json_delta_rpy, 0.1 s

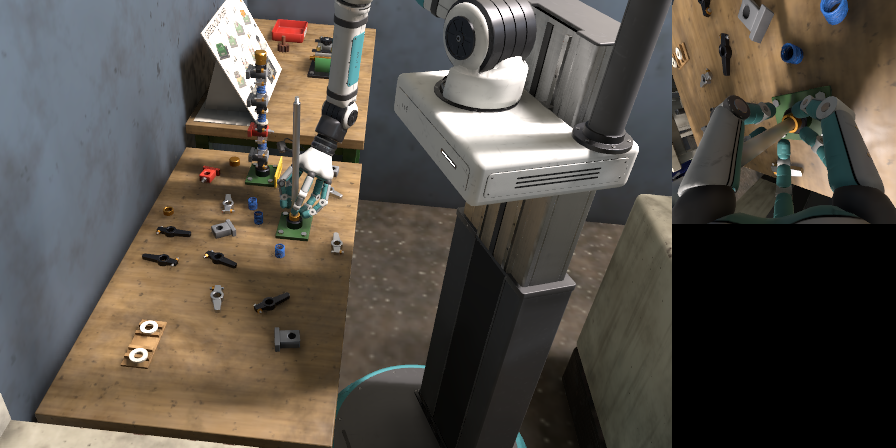R 292 -330 61, 49 32 -81, -87 14 -47, 42, tips 0 -29 146, 28 -9 146, 17 24 147, -17 23 147, -28 -9 147. Base. Camera 596 873 937, -26 -76 -60, -96 28 6

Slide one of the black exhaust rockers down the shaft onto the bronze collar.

{"arm": {"position": {"x": -1.9, "y": -1.2, "z": 3.1}}}
